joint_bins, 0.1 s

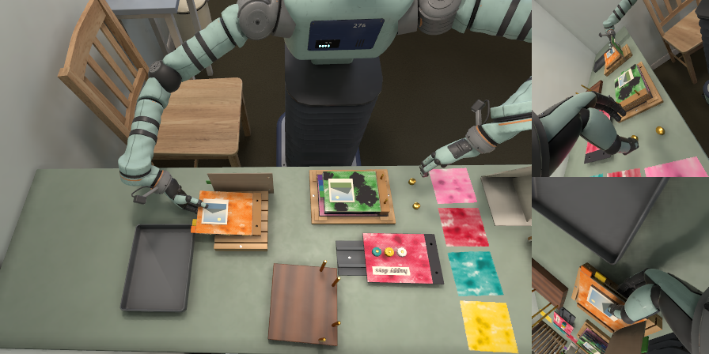R joints 36 69 -16 70 150 -90 121, 567 -375 58, 28 96 1, 5 0 -100, 8, tips 14 31 103, 19 52 105, 5 52 105. L joints 84 87 -67 115 129 -59 -12, 490 211 122, -1 0 -100, -36 93 0, 40, tips 12 -13 105, 20 -65 105, 6 -66 106. Torso joints 151. Base. Camera 892 -164 883, -45 -6 -89, -2 100 -5

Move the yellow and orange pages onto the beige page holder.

129 132 125 134 123 132 134 0 128 122 130 128 131 129 128 130 128 128 128 128 128 128 128 128 126 128 128 128 128 128 128 128 128 128 128 128 128 128
